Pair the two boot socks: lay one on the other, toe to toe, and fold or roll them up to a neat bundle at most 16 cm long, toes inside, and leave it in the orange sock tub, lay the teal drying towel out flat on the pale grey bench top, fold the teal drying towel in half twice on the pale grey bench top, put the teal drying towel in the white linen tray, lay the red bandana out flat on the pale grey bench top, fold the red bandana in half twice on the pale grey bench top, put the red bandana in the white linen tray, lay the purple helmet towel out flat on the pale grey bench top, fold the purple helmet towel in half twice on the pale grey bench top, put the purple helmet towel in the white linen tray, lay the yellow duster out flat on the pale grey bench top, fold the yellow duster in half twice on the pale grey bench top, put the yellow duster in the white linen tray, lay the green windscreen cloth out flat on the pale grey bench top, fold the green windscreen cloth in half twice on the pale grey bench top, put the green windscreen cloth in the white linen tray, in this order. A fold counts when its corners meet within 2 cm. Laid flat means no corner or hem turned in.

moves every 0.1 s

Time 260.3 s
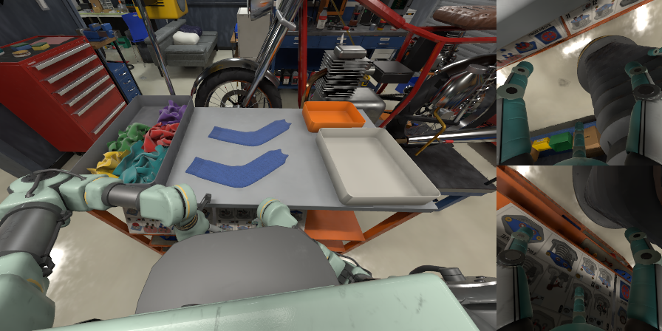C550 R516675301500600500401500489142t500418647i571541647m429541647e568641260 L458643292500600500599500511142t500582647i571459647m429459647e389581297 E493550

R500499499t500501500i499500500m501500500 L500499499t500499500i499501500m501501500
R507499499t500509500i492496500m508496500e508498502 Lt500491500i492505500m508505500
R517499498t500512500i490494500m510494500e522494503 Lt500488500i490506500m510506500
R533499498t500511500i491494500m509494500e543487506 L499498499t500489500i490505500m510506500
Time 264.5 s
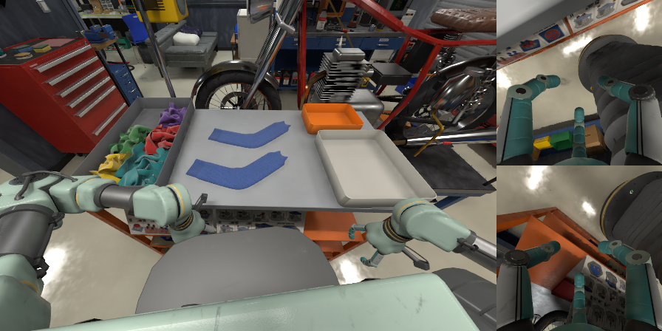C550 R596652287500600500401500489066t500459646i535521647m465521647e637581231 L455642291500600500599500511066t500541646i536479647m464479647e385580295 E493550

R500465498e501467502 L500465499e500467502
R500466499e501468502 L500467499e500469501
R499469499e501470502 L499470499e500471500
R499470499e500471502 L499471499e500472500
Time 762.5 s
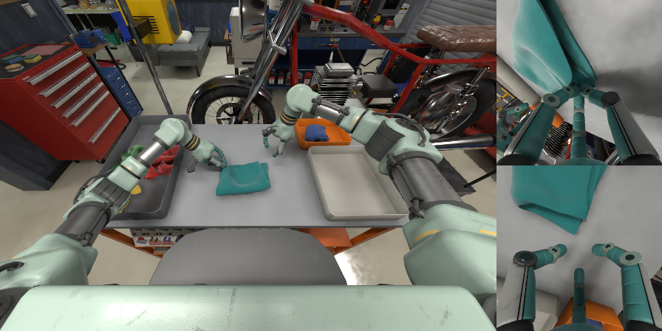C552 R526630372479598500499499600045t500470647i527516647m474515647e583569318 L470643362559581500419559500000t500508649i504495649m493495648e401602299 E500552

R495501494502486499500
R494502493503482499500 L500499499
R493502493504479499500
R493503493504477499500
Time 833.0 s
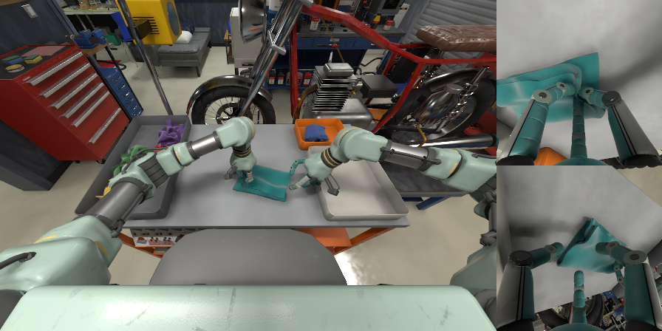C552 R543632333458590508411457517057t500464647i532518646m468518646e624569287 L495640344506600500400506504007t500506647i512493647m489492647e428593315 E500552

hold
hold
L498500498500502500500
L498502498500505500500
L496504499500509500500
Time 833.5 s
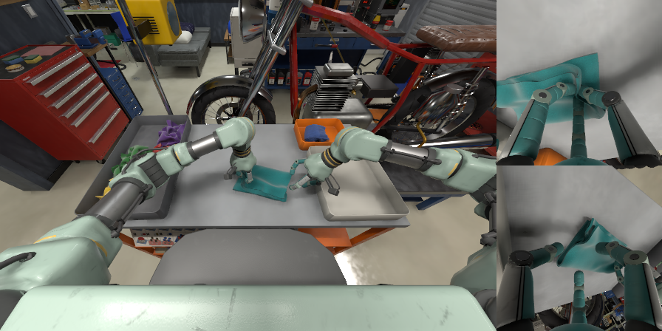C552 R543632333458590507411457517057t500464647i532518646m468518646e624569287 L495641344505600500400505506007t500506647i512493647m489492647e428594315 E500552

L495506499500512500500
L495507499500514500500
L495508499500514500500
L496508499501510500500
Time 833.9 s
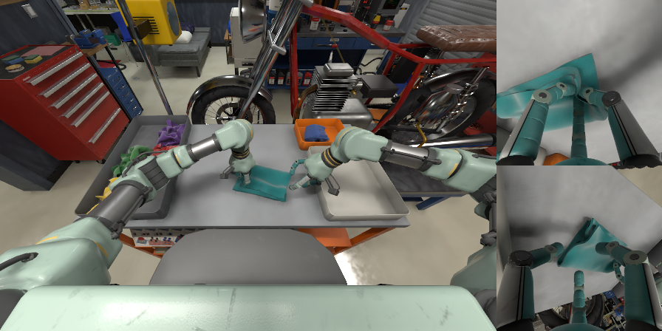C552 R543632333458590507411457517057t500464647i532518646m468518646e624569287 L493643344505600499402505520007t500506647i511493647m489492647e428596314 E500552

L496507499e502511495
L496506498
L497505498
R499498499
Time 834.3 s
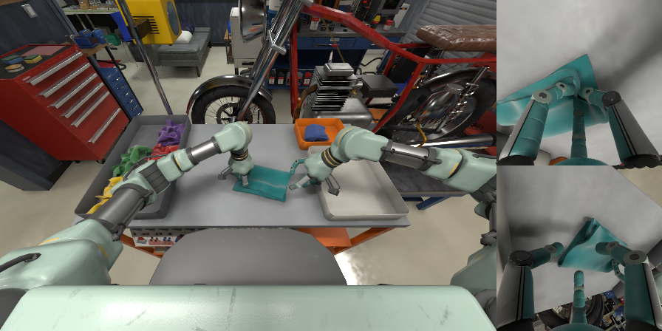C552 R543632333458590507411457517057t500464647i532518646m468518646e624569287 L493645344505600499403505524006t500506647i511493646m489492647e427598312 E500552

hold
hold
L499500498
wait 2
Lt500487492i482511489m519512488
Lt500502497i495504495m506504494
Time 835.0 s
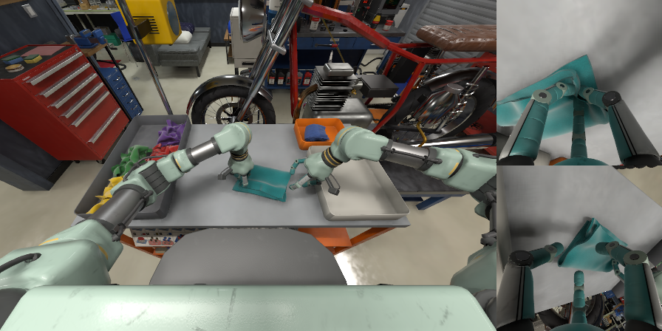C552 R543632333458590507411457517057t500464647i532518646m468518646e624569287 L492645344505600500403505524007t500506647i511493646m488492647e427599312 E500552

Lt500519500i510495500m490496499
Lt500523500i515492500m485492500
Lt500522500i517490501m483490501
Lt500511500i515491501m487492501
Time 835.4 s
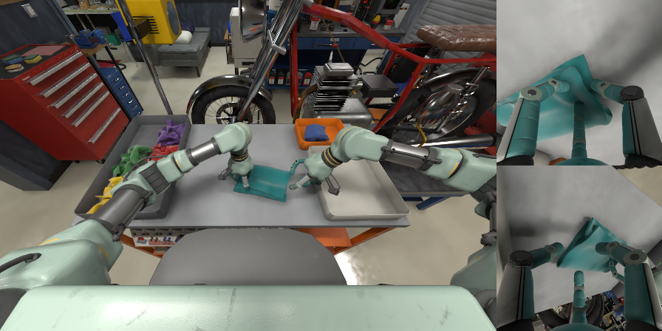C552 R543632333458590507411457517057t500464647i532518646m468518646e624569287 L492646344505600499403505524042t500531646i524486646m475486646e427599312 E500552

Lt500503500i511493501m491495500
Li509495501
Li506497501
Lt500499500i504499501m498499501
Li502500501m499500501
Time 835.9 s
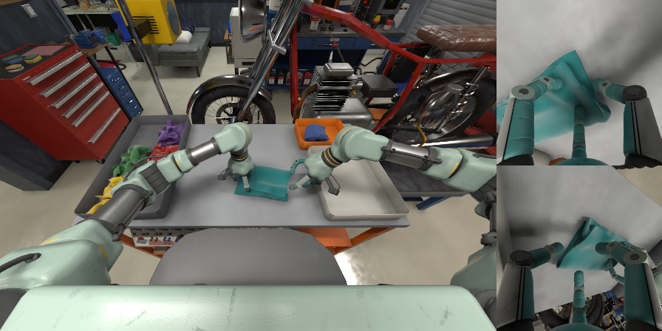C552 R543632333458590507411457517057t500464647i532518646m468518646e624569287 L492645344505600499403505524052t500531646i531482647m470482647e427599312 E500552

Li500501501m500500501
Li499502501m501501501
Li499502500
Li498502500m502502500
Li498502500
Li497502500m502502500
Lm502501500
Li497502500m503501500
hold
L498499499
L495496500m502501499
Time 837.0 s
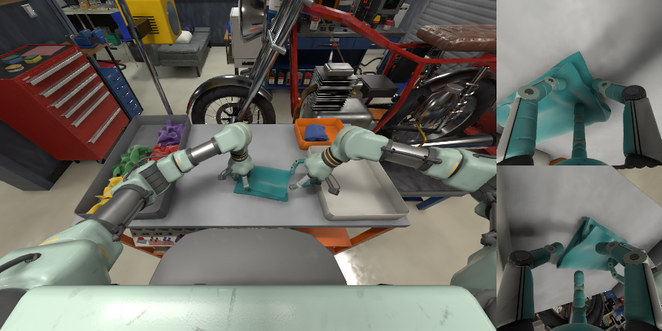C552 R543632333458590507411457517057t500464647i532518646m468518646e624569287 L492645344505600499403505524046t500531646i527485647m473485647e427599312 E500552

L491493501
L486488502i499500499
L482485503m499500500
L480482502499500499500
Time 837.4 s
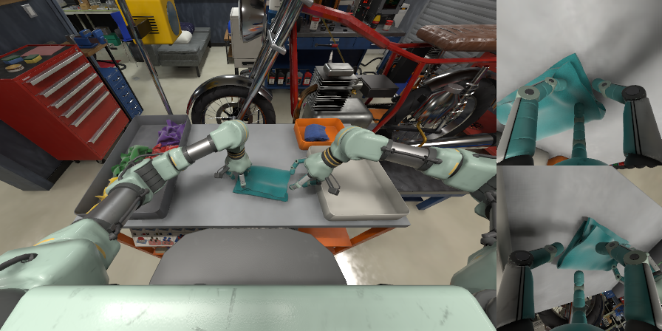C552 R543632333458590507411457517057t500464647i532518646m468518646e624569287 L490643344505600499403505524044t500531646i526486647m475485646e424596313 E500552

L479480500499499498500i501499500
L480479499499498497500
L480479497499498496500
L481479495499497495500
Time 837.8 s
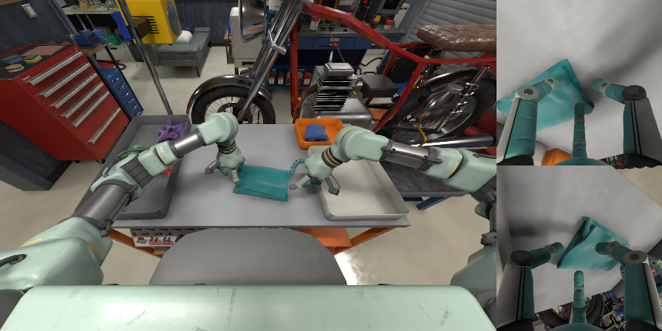C552 R543632333458590507411457517057t500464647i532518646m468518646e624569287 L483637345508600499403508523045t500531646i526485646m474485646e417592313 E500552

L481479494499497494500
L481479493499497494500e477495493
L481481492499497495500
L484484492499498496500
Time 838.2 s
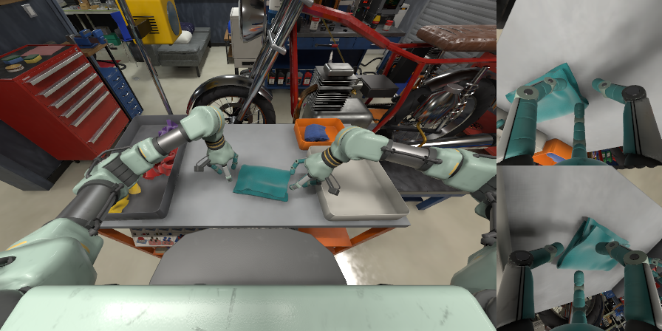C552 R544632333458590507411457517057t500464647i532518646m468518646e624569287 L478631343514599498403514520046t500531646i527485646m474485646e409590311 E500552

L489487492499498497500
L493491495
hold
hold
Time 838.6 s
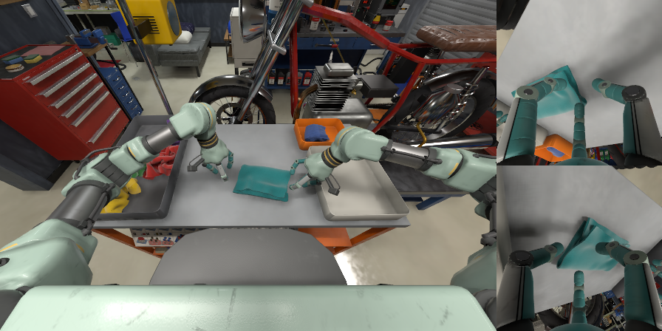C552 R544632333458590507411457517057t500464647i532518646m468518646e624569287 L474627342517599498403517517046t500531646i527485646m474485646e405589310 E500552

hold
R496497500501496499500t500497500i502501500m498502500 L497499499502504500500t500504500i504497500m496497500
R493496502503492497500 L494498499505508500500t500507500i506496500m494496500
R488495504504486495500 L490497499508513500500t500506500
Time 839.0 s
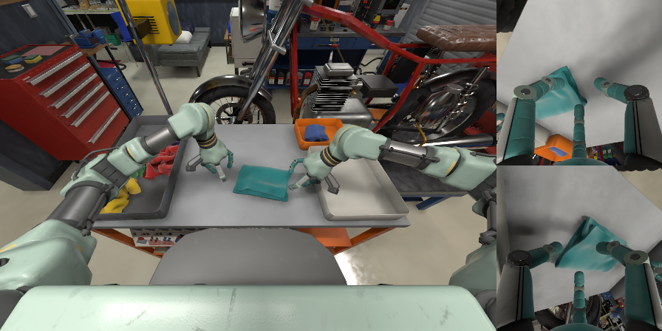C552 R542632333459591507410458512061t500462647i533519646m467519646e623569288 L473627342517599499404517523055t500536646i530482646m470482646e404589309 E500552

R485495505505482494500 L486497499511517500500
R483494506506480493500 L484497499513519501500
R483493506506479493500 L484498499513520501500
R484494506506479492500 L485497499513521501500e491516485
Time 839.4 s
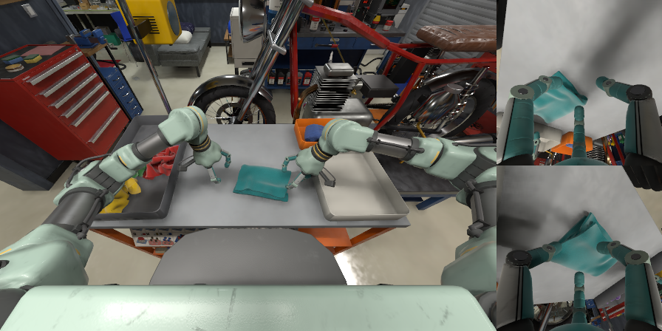C552 R538630335464593504407464492062t500461647i533519646m467520646e618568295 L470627342517598508410512541059t500538646i532481646m468481646e400591306 E500552

R485495505506479493500 L486497499513521501500
R485496506506479493500 L487497498513521501500
R485497505506479493500 L488498498514520501500
R485497505506478492500 L489499498514520501500
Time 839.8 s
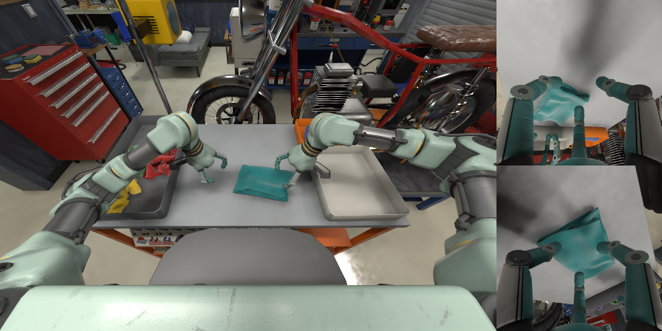C552 R534629338471596503409473468062t500461647i533519646m467520646e612567301 L465626342519596518422504563059t500538646i533481646m468481646e397597300 E500552

R485498504506478492500 L490499499513520501500
R485499505506479493500 L490498499513520502500
R485499505506480493500 L491498500513520503500e497518483
R485499505504481494500 L493499499514519506500e500517485
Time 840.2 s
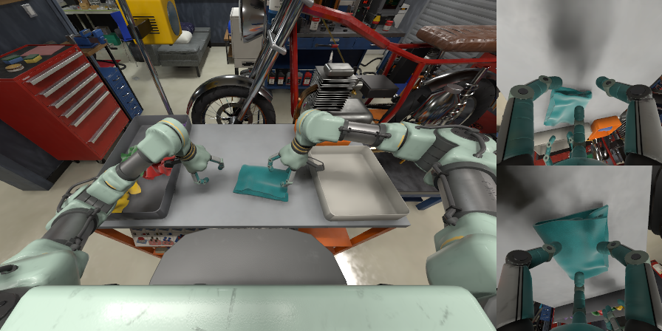C552 R529629340479598503419484443062t500461647i533519646m467520646e605566307 L462626342523593528441490580059t500538646i533481646m468481646e394602294 E500552

R485500504503481495500 L495500499514518508500e502516488
R486501504501482495500 L495500499514517510500e503514489
R486502504501482495500 L495500499514517510500e502514489
R487502505501483495500 L495500499515517511500
